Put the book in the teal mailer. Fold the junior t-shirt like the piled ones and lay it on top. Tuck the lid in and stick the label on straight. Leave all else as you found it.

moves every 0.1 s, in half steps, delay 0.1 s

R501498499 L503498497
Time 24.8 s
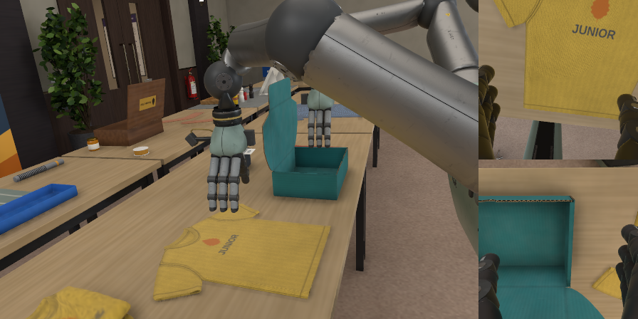C517 R559569519500600500468500405126t500425645i523574647m500574647r477574647e632487504 L493572432500600500531500595126t500576645i523426647m500426647r477426647e523498364

R503494497 L503496497
R503488497e496490501 L500488497e501492504
R501476496e496478501 L500478497e500480503
R500468497e494468503 L501468496e500470503
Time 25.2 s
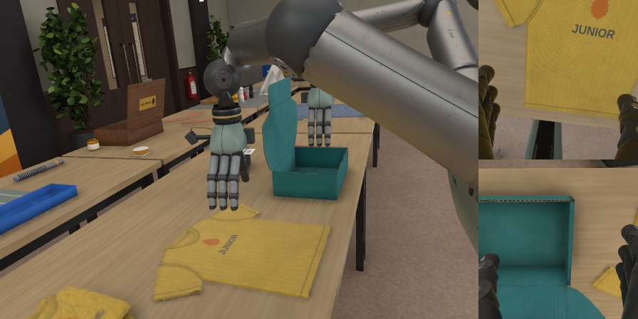C517 R559567519500600500468500405126t500425645i523574647m500574647r477574647e633486504 L493570432500600500531500595126t500576645i523426647m500426647r477426647e523497364

R500458497e494460500 L501458496e501464504
R501450499e496456499 L503450497e503458506
R503444497e496452496 L503446497e505456509
R503450497e496456499 L503452497e504458507
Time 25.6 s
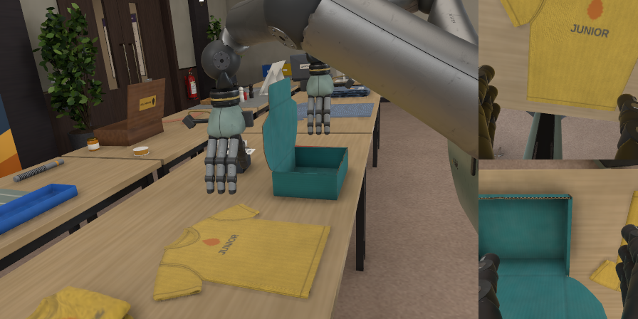C517 R559558519500600500468500405126t500425645i523574647m500574647r477574647e632478504 L493561432500600500531500595126t500576645i523426647m500426647r477426647e523489364

R500452497e494456500 L501454499e503460506
R500456497e494458500 L501456499e501460504
R500458497e496458501 L501458496e500462503
R503458497e496460501 L501458496e500462503
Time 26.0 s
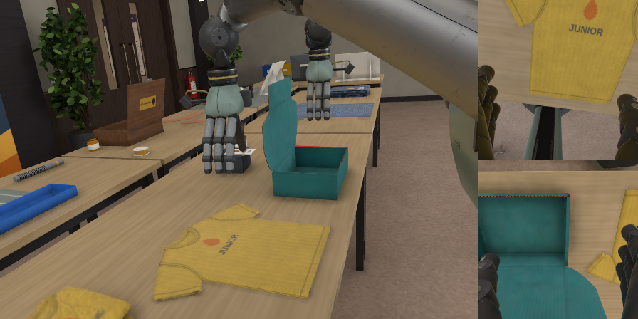C517 R559548519500600500468500405126t500425645i523574647m500574647r477574647e632468503 L493551432500600500531500595126t500576645i523426647m500426647r477426647e524479365

R503454497e496458501 L503456497e501460504
R503454497e494456500 L503454497e503460506
R500458497e494458500 L503458497e500462506
R500458497e494460500 L500458497e500462506
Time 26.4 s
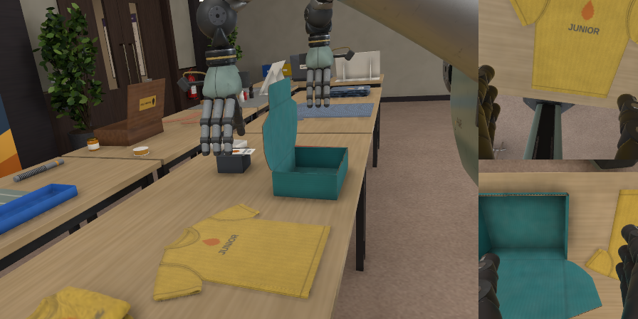C517 R559539519500600500468500405126t500425645i523574647m500574647r477574647e632459503 L493542432500600500531500595126t500576645i523426647m500426647r477426647e524470364

R501458496e496460501 L500460497e501462504
R503458497e496460501 L501460496e501460504
R503458497e496460501 L504460496e500462503
R501456499e494458500 L503456497e500462506
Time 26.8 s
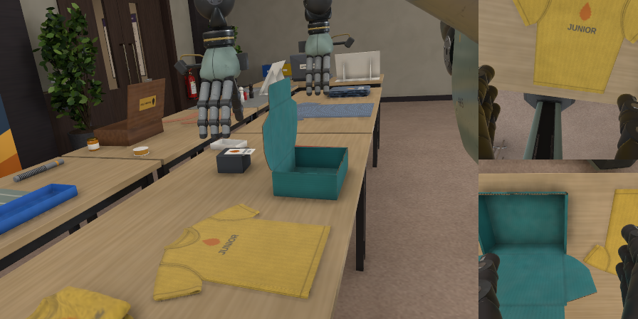C517 R559530519500600500468500405126t500425645i523574647m500574647r477574647e632450503 L493533432500600500531500595126t500576645i523426647m500426647r477426647e524461364

R501454496e494458500 L501456496e501462507
R501458496e496460501 L501458496e501462504
R501458496e496460501 L501458496e501462504
R501458499e496458501 L503458497e500462506
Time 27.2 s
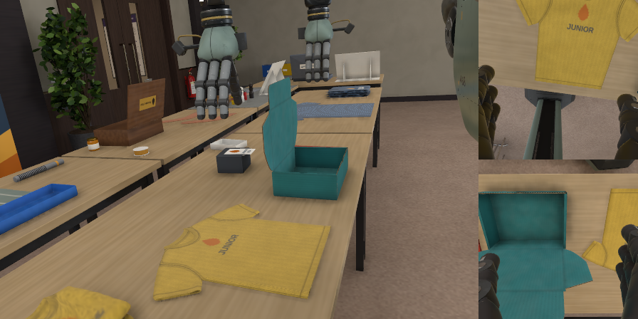C517 R559521519500600500468500405126t500425645i523574647m500574647r477574647e633441503 L493524432500600500531500595126t500576645i523426647m500426647r477426647e524452364

R501462499e494460503 L503464497e499464504
R503470497e496466507 L503472497e494468503
R501482496e494480506 L501484496e497482503
hold
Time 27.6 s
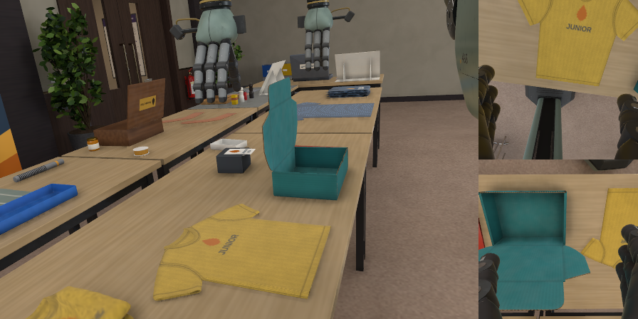C517 R559514519500600500468500405126t500425645i523574647m500574647r477574647e633433504 L493517432500600500531500595126t500576645i523426647m500426647r477426647e523444364

hold
R503496497
hold
L503496497
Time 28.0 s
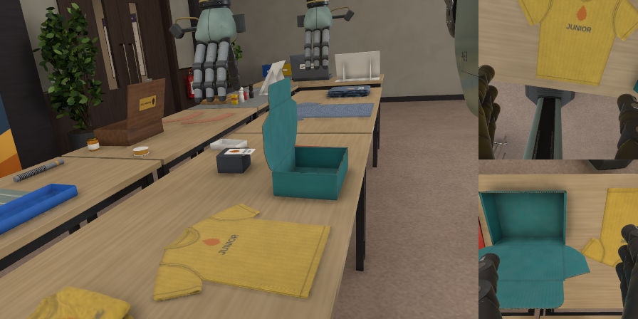C517 R559514519500600500468500405126t500425645i523574647m500574647r477574647e632432504 L493517432500600500531500595126t500576645i523426647m500426647r477426647e523443364

L501496496500498500500
L503498492500492500500
L505502485501484501500e496494487
L505504479501474501500e496490479
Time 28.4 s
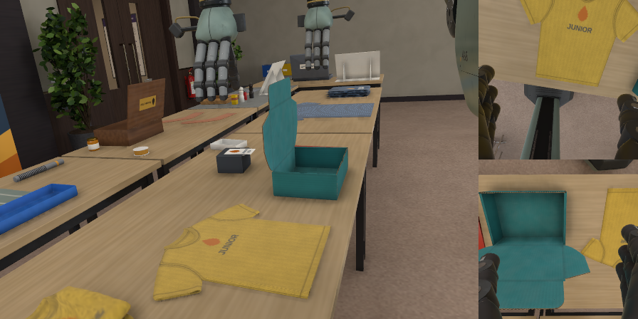C517 R559514519500600500468500405126t500425645i523574647m500574647r477574647e633432504 L493517432500600500527500596126t500576645i523426647m500426647r477426647e523443364

L506504475500468500500e498490480
L505504473500466500500e499492482
L503504475500466500500e499490482
L503504477500466500500e499492482
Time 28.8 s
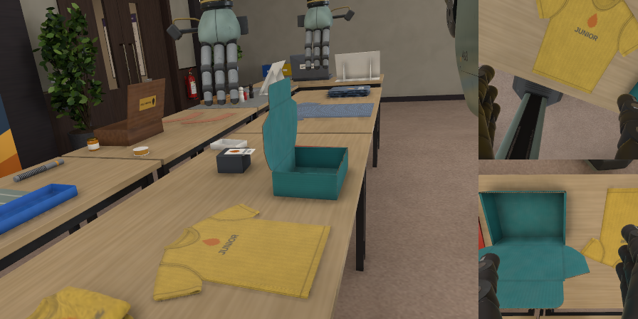C517 R559514519500600500468500405126t500425645i523574647m500574647r477574647e633432504 L493519427499600500504500600126t500576645i523426647m500426647r477426647e522440358

L506506477500466500500e499492482
L505508476500468500500e500492480
L503506475500468500500e500492480
L505502473500466500500e503490480
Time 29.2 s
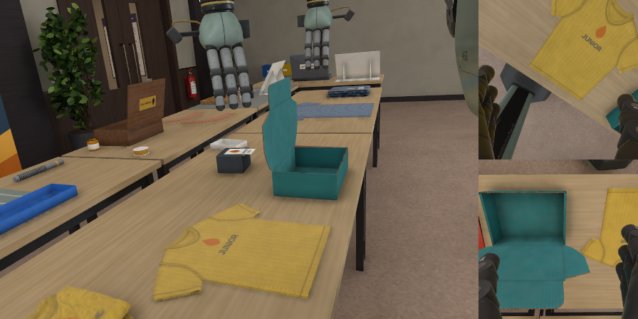C517 R559514519500600500468500405126t500425645i523574647m500574647r477574647e633432504 L494520423499600499479500598126t500576645i523426647m500426647r477426647e522438353

L505502473500466500500e503488480
L503504475500466500500e502492482
L503506477500466500500e496500482
L505508476500466500500
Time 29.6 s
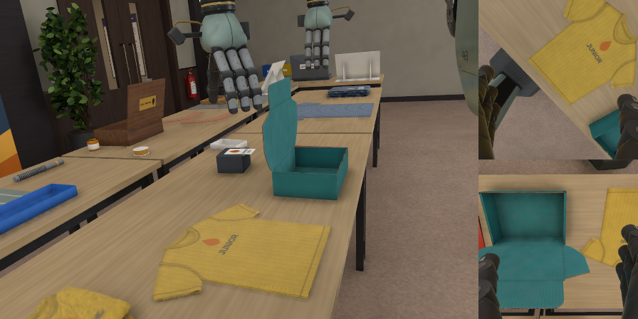C517 R559514519500600500468500405126t500425645i523574647m500574647r477574647e633432504 L495522418499600499454500589126t500576645i523426647m500426647r477426647e522436348

L505506476500466500500
L505506476500468500500e496500482
L503506475500468500500e502494482
L505504476500466500500e497498483
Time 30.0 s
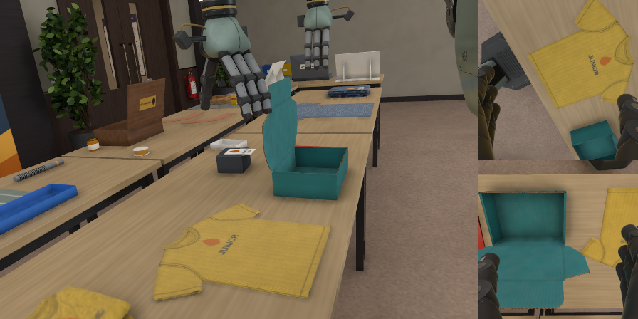C517 R559514519500600500468500405126t500425645i523574647m500574647r477574647e632432504 L495523413499600499433500575126t500576645i523426647m500426647r477426647e520436343

L506504477500466500500e493506481
L506504477500466500500e490508481
L506504477500468500500e493506481
L505504476500468500500e500498483
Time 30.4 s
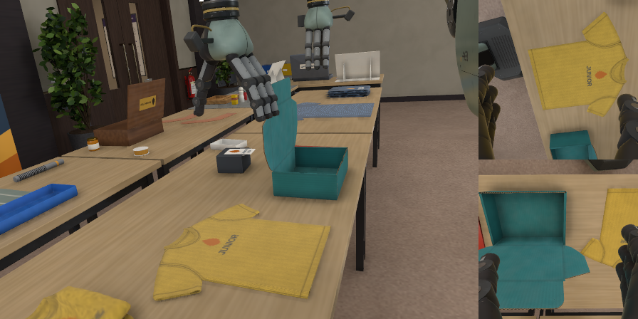C517 R559514519500600500468500405126t500425645i523574647m500574647r477574647e633432504 L496524409500600499416500555126t500576645i523426647m500426647r477426647e519437339

L505504473500466500500e503494483
L508502473500466500500e500498480
L508504473500466500500e495504480
L508504473500466500500
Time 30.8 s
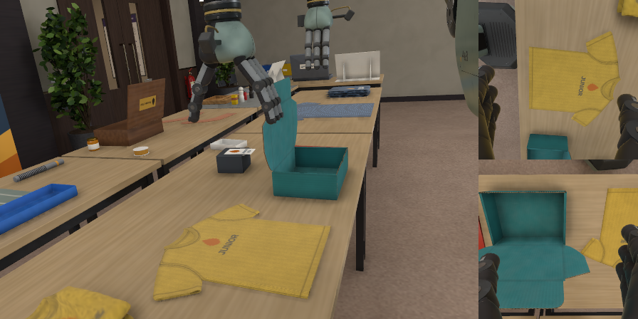C517 R559514519500600500468500405126t500425645i523574647m500574647r477574647e633432504 L497526404500600499405500532126t500576645i523426647m500426647r477426647e519436334

L506504475500468500500
L506504475500468500500
L506504475500466500500
L506504472500466500500e503498480
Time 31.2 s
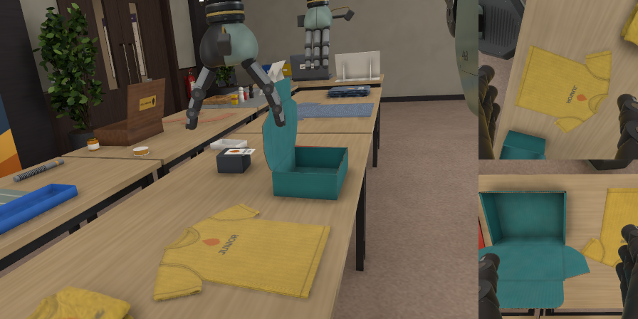C517 R559514519500600500468500405126t500425645i523574647m500574647r477574647e632432504 L498527399500600499400500508126t500576645i523426647m500426647r477426647e518438329

L508506473500468500500e509490483
L506506475500466500500e503496483
L508506476500466500500e496506482
L508506476500466500500e495510480
